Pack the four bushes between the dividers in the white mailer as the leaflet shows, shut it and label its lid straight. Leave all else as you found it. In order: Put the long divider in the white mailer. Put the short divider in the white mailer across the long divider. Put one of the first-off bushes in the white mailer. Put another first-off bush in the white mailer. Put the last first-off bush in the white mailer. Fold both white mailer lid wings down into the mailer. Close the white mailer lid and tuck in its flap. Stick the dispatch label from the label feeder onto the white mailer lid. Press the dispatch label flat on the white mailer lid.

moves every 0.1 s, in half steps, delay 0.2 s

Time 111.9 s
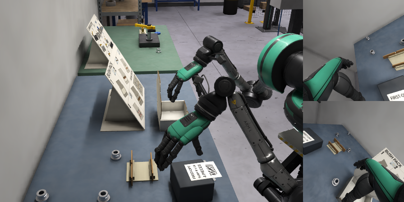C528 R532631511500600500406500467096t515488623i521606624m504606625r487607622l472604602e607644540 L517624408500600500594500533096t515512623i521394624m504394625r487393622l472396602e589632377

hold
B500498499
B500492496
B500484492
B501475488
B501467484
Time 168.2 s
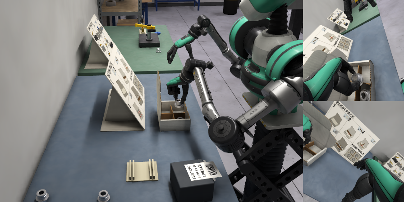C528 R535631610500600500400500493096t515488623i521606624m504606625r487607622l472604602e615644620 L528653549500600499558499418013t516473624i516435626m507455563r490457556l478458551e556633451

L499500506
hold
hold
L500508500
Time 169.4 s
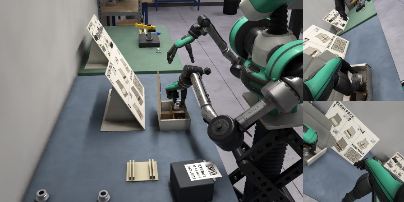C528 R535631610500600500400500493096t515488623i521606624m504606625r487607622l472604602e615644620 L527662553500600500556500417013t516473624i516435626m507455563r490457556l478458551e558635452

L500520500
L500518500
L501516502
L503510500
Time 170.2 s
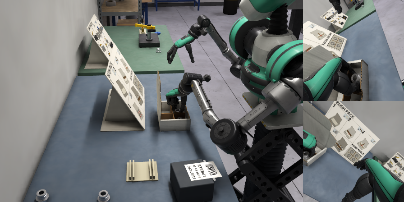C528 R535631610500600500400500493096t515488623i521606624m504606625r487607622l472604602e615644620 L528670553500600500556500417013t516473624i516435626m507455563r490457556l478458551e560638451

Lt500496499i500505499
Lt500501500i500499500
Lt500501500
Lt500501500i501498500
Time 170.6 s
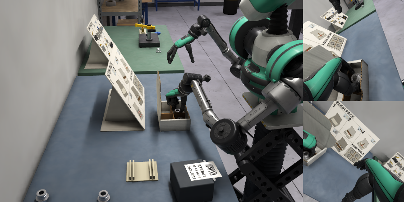C528 R535631610500600500400500493096t515488623i521606624m504606625r487607622l472604602e615644620 L527670553500600500556500417014t516474624i515435626m507455563r490457556l478458551e560638451

Lt500502500i500498500
Lt500503500i500497500
hold
Lt500501500i500497500m500501505r500501502l500501501
Lm500502507r500502506l501502505
Lm500502508r500502504l500502504
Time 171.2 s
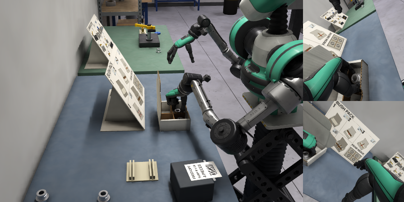C528 R535631610500600500400500493096t515488623i521606624m504606625r487607622l472604602e615644620 L527670553500600500556500417020t516478624i515430626m507455563r490457556l478458551e560638451

Lm500500506r500501507l501502504
Lr500501505l500501504
Lr500501505
Lm500500502r500500502l500500503
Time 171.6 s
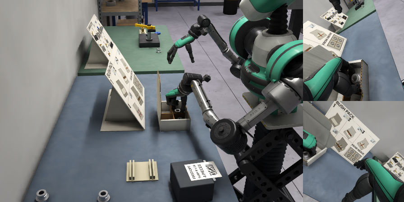C528 R535631610500600500400500493096t515488623i521606624m504606625r487607622l472604602e615644620 L527670553500600500556500417020t516478624i515428626m507457572r490459561l478461555e560638451

L500498500r500500501
L502488499
L502478499
L501468502
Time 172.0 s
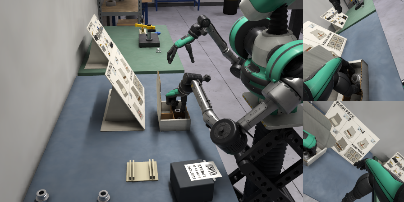C528 R535631610500600500400500493096t515488623i521606624m504606625r487607622l472604602e615644620 L527670553500600500556500417020t516478624i515428626m507457574r490460566l478461559e560638451

L501462502
L500460500
L502462496
L501464489498498501500
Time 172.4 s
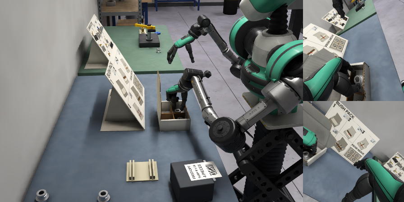C528 R535631610500600500400500493096t515488623i521606624m504606625r487607622l472604602e615644620 L528664553500600501556501417020t516478624i515428626m507457574r490460566l478461559e559636452

L501468476
L500476456497496503500
L500482436495492504500
L504486412494490505500
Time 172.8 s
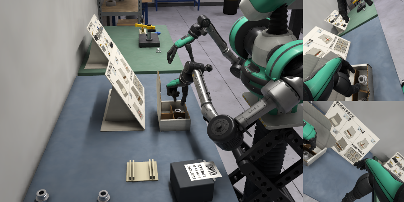C528 R535631611500600500400500493096t515488623i521606624m504606625r487607622l472604602e615644620 L528656550499600500557501418020t516478624i515428626m507457574r490460566l478461559e558634449

L509488397495488507500
L509484390493488508500e531484408
L506484390492488506500
L497486392492488506500
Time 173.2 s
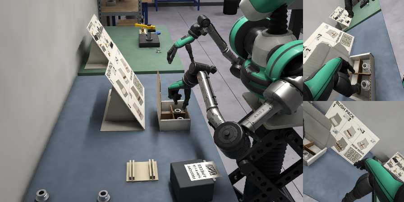C528 R535631610500600500400500493096t515488623i521606624m504606625r487607622l472604602e615644620 L529653531494600497563501422020t516478624i515428626m507457574r490460566l478461559e563632433

L490490395491488508500
L472492399489488509500
L459494405489490509500
L445498413489490506500
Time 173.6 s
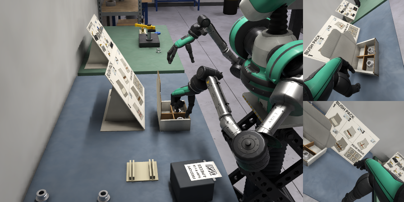C528 R535631610500600500400500493096t515488623i521606624m504606625r487607622l472604602e615644620 L528650512490599492569501427020t516478624i515428626m507457574r490460566l478461559e569629419

L437500419488490507500
L433500420489490509500
L432496416490490510500
L434498415490490510500
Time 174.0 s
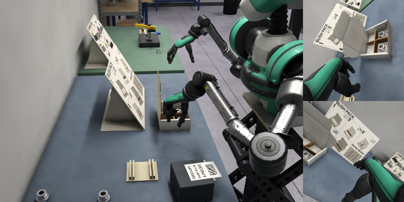C528 R535631610500600500400500493096t515488623i521606624m504606625r487607622l472604602e615644620 L516650491485597482574500433020t516478624i515428626m507457574r490460566l478461559e577622408

L435500416489490509500
L436504418489490509500
L435504419491492508500e509480485
L441508427491494508500
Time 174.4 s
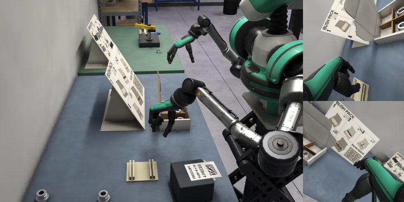C528 R535631610500600500400500493096t515488623i521606624m504606625r487607622l472604602e615644620 L503650475481595475578500438020t516478624i515428626m507457574r490460566l478461559e580618404

L447510435492494506500
L449514441494496505500
L449514441494496505500
L450516438494496505500
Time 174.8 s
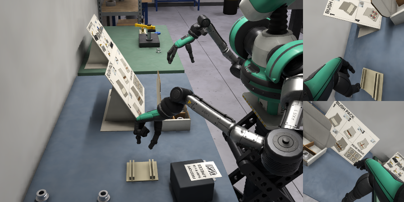C528 R535631610500600500400500493096t515488623i521606624m504606625r487607622l472604602e615644620 L490652458478592468582500443020t516478624i515428626m507457574r490460566l478461559e581615402

L450516435494496505500
L448516436494496505500
L448516439494496505500
L448516439494496505500
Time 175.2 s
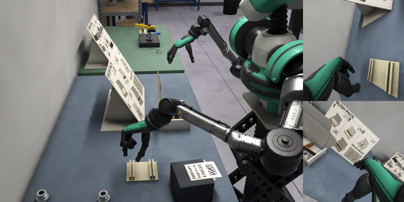C528 R535631610500600500400500493096t515488623i521606624m504606625r487607622l472604602e615644620 L479655445476590463583500445020t516478624i515428626m507457574r490460566l478461559e580616403

L450516438494496505500
L454516440494496505500
L458516444
L466512458495498504500
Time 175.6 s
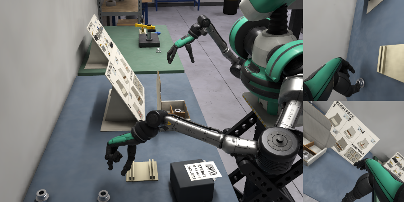C528 R535631610500600500400500493096t515488623i521606624m504606625r487607622l472604602e615644620 L469658434475588459585500447020t516478624i515428626m507457574r490460566l478461560e577616405

L476508470
L489504486
L496500495500500503500
hold
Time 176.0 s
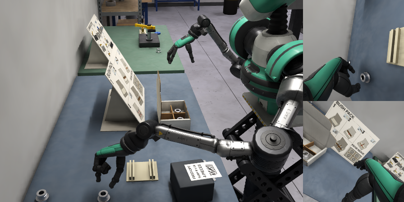C528 R535631610500600500400500493096t515488623i521606624m504606625r487607622l472604602e615644620 L462661424474586456586500448020t516478624i515428626m507457574r490460566l478461560e574617407

hold
L500508500t500503500i500498499
L500518500t500507500i500493499
L500524500i500494500
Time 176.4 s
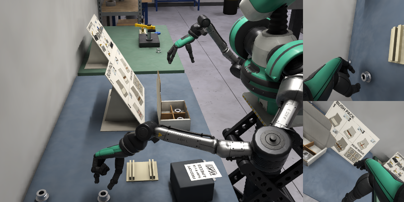C528 R535631610500600500400500493096t515488623i521606624m504606625r487607622l472604602e615644620 L461661424473586456586501448020t516478624i515428626m507457574r490460566l478461559e574617407

L499526498
L499526498
L499526498
L497524500
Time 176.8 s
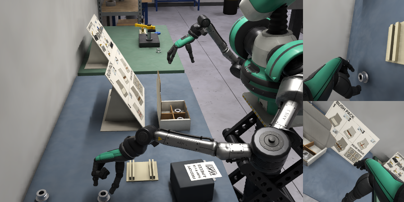C528 R535631610500600500400500493096t515488623i521606624m504606625r487607622l472604602e615644620 L461666424473586456586500448030t516485624i515422625m507457574r490460566l478461559e574619408

L498522501
L500514500
hold
hold
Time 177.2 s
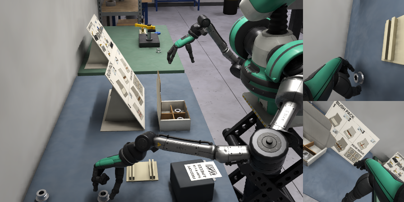C528 R535631610500600500400500493096t515488623i521606624m504606625r487607622l472604602e615644620 L461670424473586456586500448030t516485624i515422625m507457574r490460566l478461559e574620409

hold
Lt500495500i500505500
hold
Li500505500
Lt500496500i500505500
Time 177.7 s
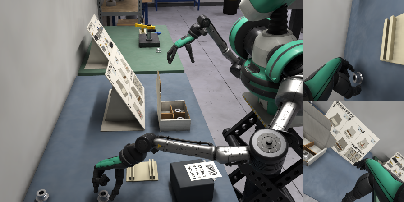C528 R535631610500600500400500493096t515488623i521606624m504606625r487607622l472604602e615644620 L461671423473586456586501448025t516482624i515426626m507457574r490460566l478461559e574620409

Li500505500
Lt499497500i499505500
Lt499497500i499505500
Lt499496500i500506500
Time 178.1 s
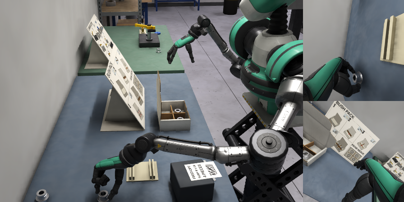C528 R535631610500600500400500493096t515488623i521606624m504606625r487607622l472604602e615644620 L461671423473586456586501448019t516478624i515431626m507457574r490460566l478461559e574620409

Lt500496500i501506500
Lt500501500i500502499
Lt501494499i501508498m499500499r500500499l501500499
Lt501487497i502514496m500500497r500500497l501499497
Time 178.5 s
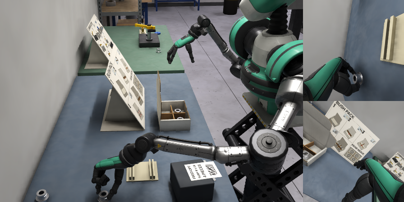C528 R535631610500600500400500493096t515488623i521606624m504606625r487607622l472604602e615644620 L461671423473586456586501448015t515476624i515434626m507457574r490460566l478461559e574620409

Lt502481495i503517494
Li503516495m500500497r500500497l501500497
Lt502481495i503516495m500500497r500500497l500500498
Li502516495m500500497l500500498
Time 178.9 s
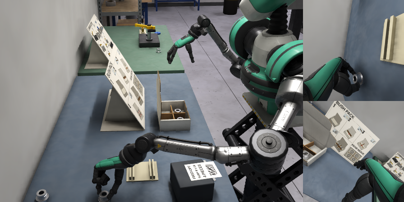C528 R535631610500600500400500493096t515488623i521606624m504606625r487607622l472604602e615644620 L461671423473586456586501448014t515476624i515437625m507456572r490460563l479460557e574620409

Lm500500497r500500497l500500498
hold
Lm500500497r500499497l500499498
L500492500
